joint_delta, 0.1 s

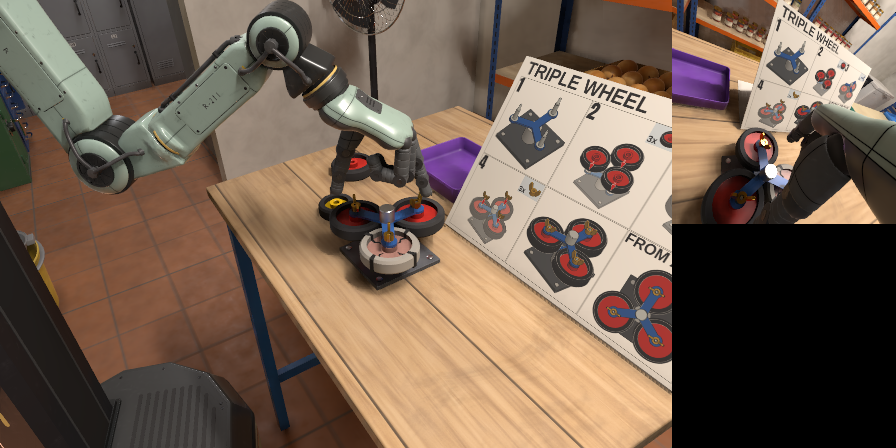R joints 20 16 111 2 -91 -2, 616 -166 976, -3 1 -100, 95 -30 -3, 81, tips 20 -12 148, 20 123 149, 8 53 90, -13 49 80. Torso joints 705. Camera 476 -818 1377, 8 82 -57, 98 -16 -9

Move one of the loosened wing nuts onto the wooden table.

R513500497504507493484t500513501i500491501m500500500r500500500
